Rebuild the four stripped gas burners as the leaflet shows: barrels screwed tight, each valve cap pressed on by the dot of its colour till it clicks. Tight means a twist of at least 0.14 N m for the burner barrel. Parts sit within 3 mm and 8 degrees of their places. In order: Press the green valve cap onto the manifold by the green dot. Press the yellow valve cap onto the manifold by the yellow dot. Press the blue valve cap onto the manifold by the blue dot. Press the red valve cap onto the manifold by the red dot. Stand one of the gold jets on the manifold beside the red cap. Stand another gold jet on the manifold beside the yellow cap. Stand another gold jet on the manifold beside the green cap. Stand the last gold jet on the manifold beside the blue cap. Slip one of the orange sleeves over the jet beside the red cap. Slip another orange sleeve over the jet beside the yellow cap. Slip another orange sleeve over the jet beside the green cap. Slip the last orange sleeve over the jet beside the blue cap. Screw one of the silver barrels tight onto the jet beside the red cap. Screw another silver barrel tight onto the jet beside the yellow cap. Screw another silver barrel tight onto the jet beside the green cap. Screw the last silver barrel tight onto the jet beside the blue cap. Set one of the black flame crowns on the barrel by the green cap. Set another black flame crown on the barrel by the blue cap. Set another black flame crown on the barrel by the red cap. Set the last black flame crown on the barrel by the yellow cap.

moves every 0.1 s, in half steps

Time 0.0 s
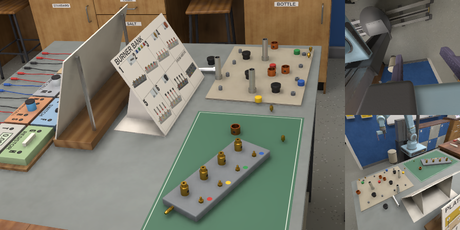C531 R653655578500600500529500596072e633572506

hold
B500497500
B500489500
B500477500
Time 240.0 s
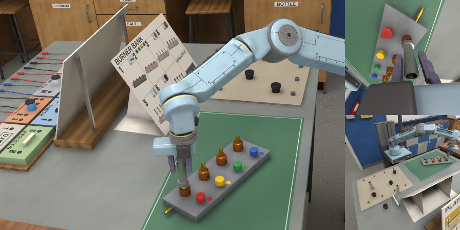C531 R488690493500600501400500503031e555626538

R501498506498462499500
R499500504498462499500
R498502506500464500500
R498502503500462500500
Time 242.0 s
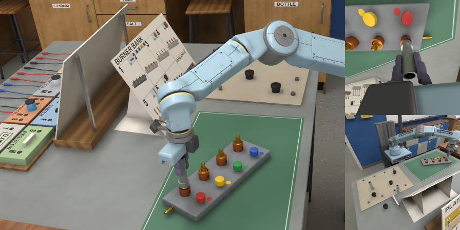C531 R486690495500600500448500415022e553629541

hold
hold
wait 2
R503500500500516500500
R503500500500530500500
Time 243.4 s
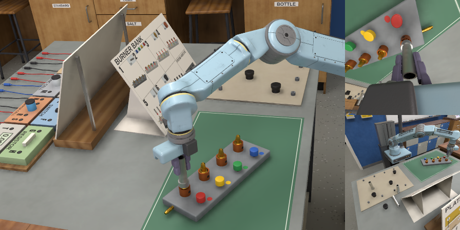C531 R487690494500600500419500441021e554627540

R500500500500514500500
R501500498500530500500
R501500498500534500500
R501500498500534500500
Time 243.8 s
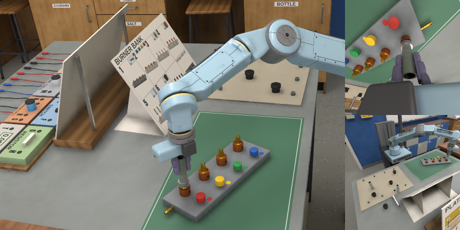C531 R487690494500600500410500456021e554627539

R501500498500534500500
R501500498500532500500
R501500498500520500500
R500500500
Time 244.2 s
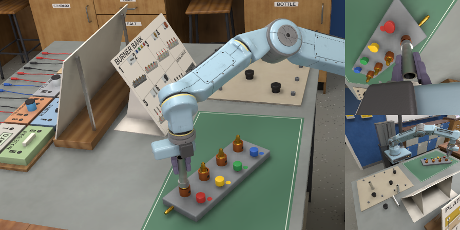C531 R488690493500600500403500477021e554626539

hold
hold
R500500500500514500500e498504503
R500500497500528500500e499504502
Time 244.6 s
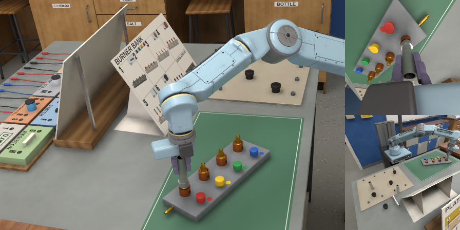C531 R488690493500600500402500481021e554627539

R500500497500534500500
R501500498500534500500
R500500497500534500500
R500500497500532500500
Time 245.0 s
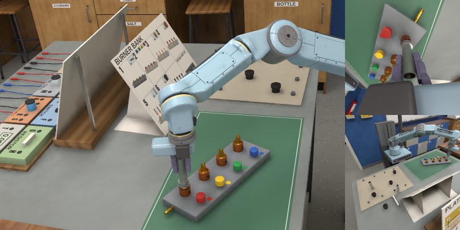C531 R488690492500600500400500504021e554627538

R500500500500520500500
R500500500
hold
hold
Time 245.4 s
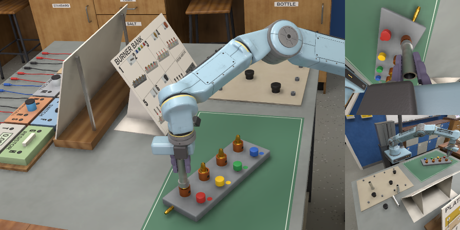C531 R488690492500600500401500516021e554626537

R500500500500514500500
R498500499500528500500
R498500499500534500500
R498500499500536500500
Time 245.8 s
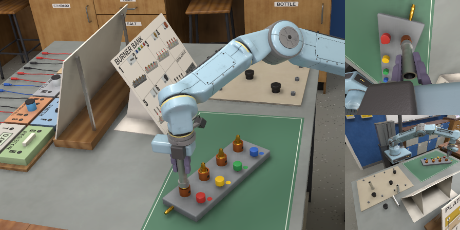C531 R487690492500600500406500535021e555626536

R498500499500534500500
R498500499500532500500
R500500500500520500500
hold
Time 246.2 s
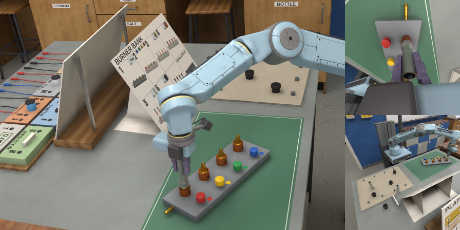C531 R487690491500600500415500552021e555626535

hold
R500500500500514500500
R498500499500530500500
R498500499500534500500
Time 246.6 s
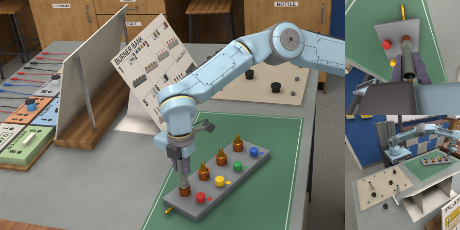C531 R487690491500600500421500561021e555626535

R498500499500534500500
R498500499500534500500e498506499
R498500499500532500500e497506500
R497500500500520500500
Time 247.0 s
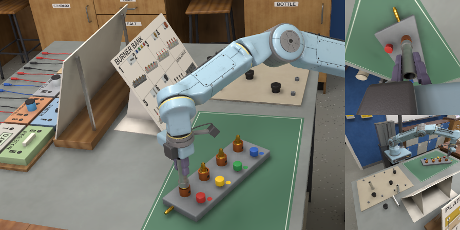C531 R486690491500600500440500580021e555627534

R499500502500508500500
hold
hold
R499500502500514500500
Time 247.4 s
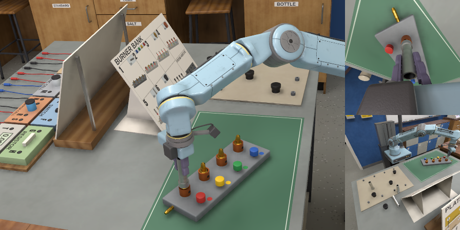C531 R486690490500600500442500581021e555627534

R497500500500528500500
R497500500500534500500
R497500500500534500500
R497500500500534500500
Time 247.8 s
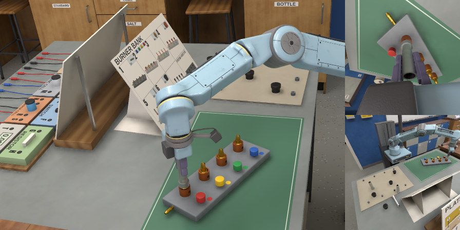C531 R486690490500600500465500594021e555628532

R497500500500532500500
R499500502500520500500
hold
hold
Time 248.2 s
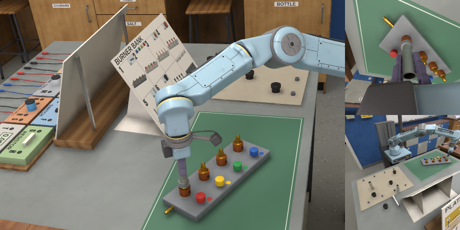C531 R485690490500600500477500597021e555628532

R499500502500516500500
R497500500500530500500
R496500502500534500500
R496500502500534500500
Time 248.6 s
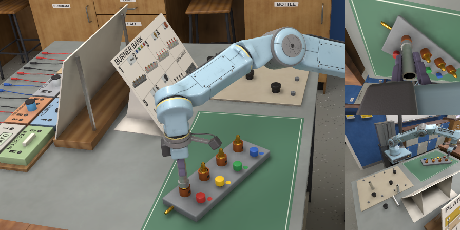C531 R485690490500600500497500600021e555628531

R496500502500534500500
R496500502500530500500
R499500502500520500500
hold
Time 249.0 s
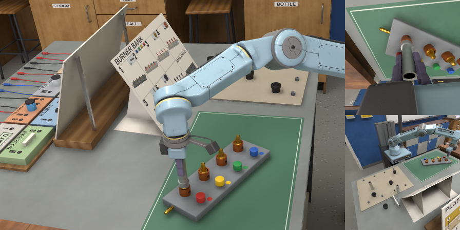C531 R484690490500600500515500599021e555628530

hold
R499500502500514500500
R498500503500528500500
R498500503500534500500
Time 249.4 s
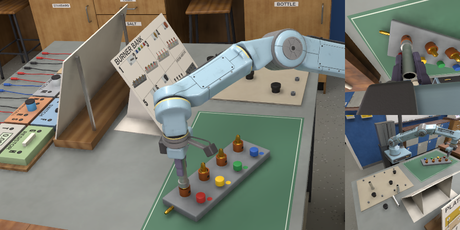C531 R484690490500600500529500596021e555628529

R498500503500536500500
R498500503500534500500
R498500503500532500500
R499500502500520500500
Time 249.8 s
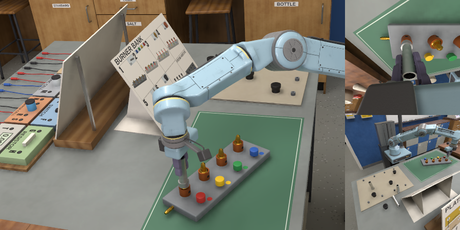C531 R483690491500600500550500587021e555629528

hold
hold
R499500502500514500500
R498500503500528500500e497502505
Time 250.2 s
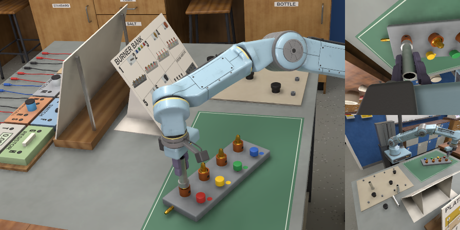C531 R483690491500600500559500581021e555629528

R498500503500534500500e497502505
R498502503500534500500
R499500504500534500500
R499500504500532500500
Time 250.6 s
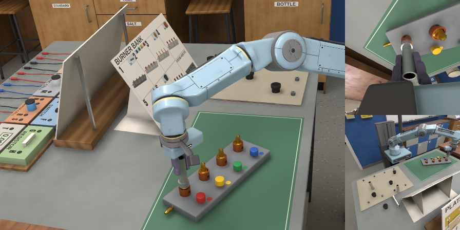C531 R483690491500600500578500563021e555629528

R499500504500518500500
R500500503500506500500
hold
hold
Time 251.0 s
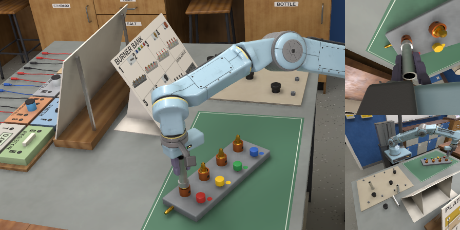C531 R483690491500600500581500558021e555629528

R500500503500514500500
R499500504500528500500
R499500504500532500500
R499500504500534500500
